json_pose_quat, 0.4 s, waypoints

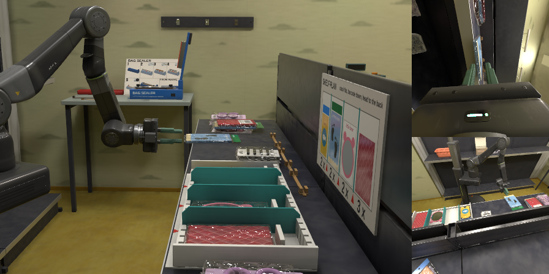R 536 -364 9, 44 -90 -4, 1 -4 100, 23. Base. Camera -819 -1061 342, 89 39 -22, 40 -92 0
{"arm": {"position": [0.536, -0.364, 0.009], "rotation": [0.674, 0.703, 0.162, 0.160], "gripper": 0.023}, "base": [0.000, 0.000, 0.000]}

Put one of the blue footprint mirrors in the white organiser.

{"arm": {"position": [0.535, -0.364, 0.000], "rotation": [0.685, 0.693, 0.157, 0.160]}}
